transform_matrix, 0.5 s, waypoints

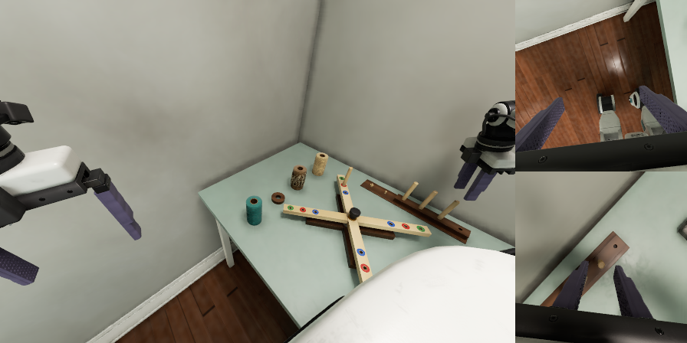R 149 -830 165, -17 -17 -97, -70 71 0, 44. L 398 131 297, 0 0 -100, 0 -100 0, 128. Base. Head -30 39. Camera 144 -43 569, 67 -39 -63, -50 -87 0
right matrix: -0.690 -0.702 -0.174 0.149 -0.681 0.712 -0.169 -0.830 0.243 0.002 -0.970 0.165; gripper: 0.044
left matrix: 1.000 0.000 0.000 0.398 0.000 -1.000 -0.002 0.131 0.000 0.002 -1.000 0.297; gripper: 0.128
base: 0.000 0.000 0.000
head: -0.521 0.684

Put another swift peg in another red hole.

right matrix: -0.746 -0.640 -0.187 0.140 -0.622 0.769 -0.152 -0.836 0.241 0.003 -0.971 0.133
left matrix: 1.000 0.000 0.000 0.399 0.000 -1.000 -0.001 0.131 0.000 0.001 -1.000 0.297
